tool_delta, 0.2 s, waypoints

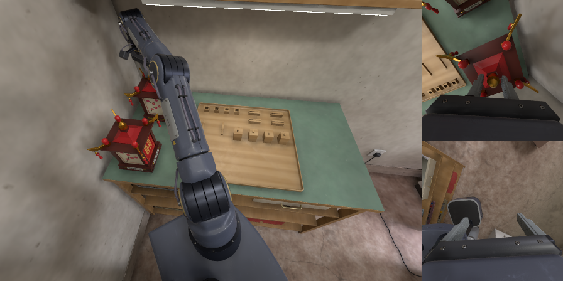R 545 375 -307, 0 100 0, 47 0 -88, 110. L -273 497 700, 0 100 1, -82 0 57, 40. Base. Head 62 55. Camera 723, 0 82 57, 100 0 0

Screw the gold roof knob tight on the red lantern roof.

R500500500500500500500 L500500500500500500497 B500500500
